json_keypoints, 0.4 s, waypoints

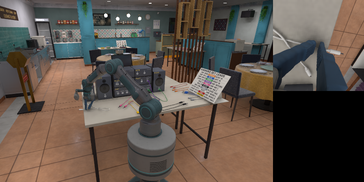R 508 468 815, 0 13 -99, -1 99 13, 9. Base. Camera -931 313 1511, 91 -20 -36, -22 -98 -1
{"arm": {"points": [508.5, 451.8, 934.0, 508.7, 453.4, 813.1, 508.3, 482.0, 817.0]}, "base": [0.0, 0.0, 0.000]}

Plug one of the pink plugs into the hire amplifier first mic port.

{"arm": {"points": [507.5, 467.5, 931.3, 507.6, 469.3, 810.4, 507.1, 498.4, 814.4]}, "base": [0.0, 0.1, 0.000]}
